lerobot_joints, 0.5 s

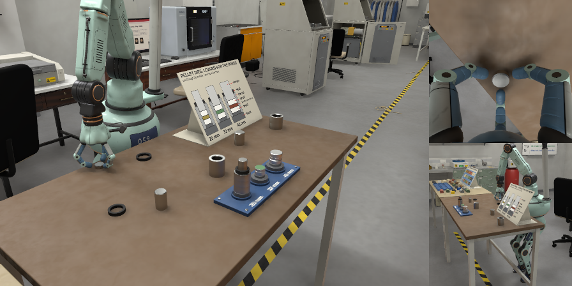R joints 55 27 132 21 17 -20, 181 -298 8, 0 0 -100, 57 -82 0, 45, tips 0 -31 133, 26 15 133, -26 16 133. Torso joints 282. Base. Camera 1091 -843 511, -56 73 -39, 79 61 0
{"j1.pos": 55.4, "j2.pos": 26.9, "j3.pos": 132.4, "j4.pos": 20.7, "j5.pos": 17.4, "j6.pos": -19.9, "grip.pos": 32, "thumb_x.pos": 0.0, "thumb_y.pos": -30.8, "thumb_z.pos": 132.8, "index_x.pos": 26.5, "index_y.pos": 15.2, "index_z.pos": 133.0, "middle_x.pos": -26.5, "middle_y.pos": 15.5, "middle_z.pos": 132.7, "t1.pos": 282.4, "forward.pos": 0.0, "left.pos": 0.0, "turn_left.pos": 0.0}

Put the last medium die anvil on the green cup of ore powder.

{"j1.pos": 55.3, "j2.pos": 28.0, "j3.pos": 132.4, "j4.pos": 22.2, "j5.pos": 16.3, "j6.pos": -21.4, "grip.pos": 29, "thumb_x.pos": 0.0, "thumb_y.pos": -29.9, "thumb_z.pos": 132.3, "index_x.pos": 22.9, "index_y.pos": 13.2, "index_z.pos": 131.4, "middle_x.pos": -23.0, "middle_y.pos": 13.5, "middle_z.pos": 131.2, "t1.pos": 282.4, "forward.pos": -0.2, "left.pos": 0.2, "turn_left.pos": 0.0}
